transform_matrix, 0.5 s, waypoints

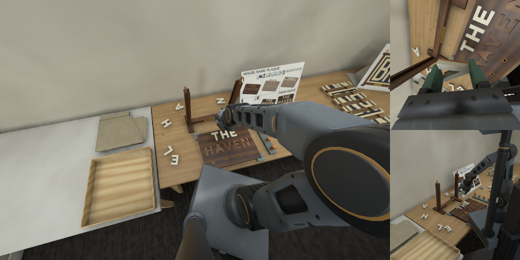R 379 156 965, 37 18 -91, -44 -83 -35, 55. Base. Head 17 60. Camera 3 185 1497, 48 14 -87, 28 -96 0
matrix: 0.818 -0.438 0.373 0.379 -0.528 -0.829 0.184 0.156 0.229 -0.348 -0.909 0.965; gripper: 0.055
base: 0.000 0.000 0.000
head: 0.288 1.048

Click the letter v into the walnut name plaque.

matrix: 0.610 -0.782 0.127 0.363 -0.791 -0.611 0.037 0.093 0.049 -0.123 -0.991 0.845; gripper: 0.045
